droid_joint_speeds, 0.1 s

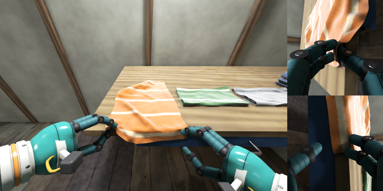R joints 65 56 -124 126 -51 -68 137, 359 -127 808, 78 50 -37, 42 0 91, 37, tips 0 -29 145, 12 28 147, -12 22 144. L joints -3 33 -28 129 -161 34 -158, 382 98 845, 74 -55 -39, -47 0 -88, 0, tips 0 7 146, 12 -4 147, -12 -6 147. Torso joints 487. Base. Head 0 32. Camera 197 0 1066, 85 0 -53, 0 -100 0

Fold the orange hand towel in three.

[0.00, 0.00, 0.00, -0.01, 0.01, 0.01, 0.00, 0.63, 0.000, 0.000, 0.000, 0.000, 0.000, 0.000, 0.000, 0.026, 0.006, 0.00, 0.00, 0.00, -0.01, 0.01, 0.00, 0.00, 1.00, 0.000, 0.000, 0.000, 0.000, 0.000, 0.000, 0.000, 0.000, 0.000, 0.001, 0.000, 0.000, 0.00, 0.00, 0.00]
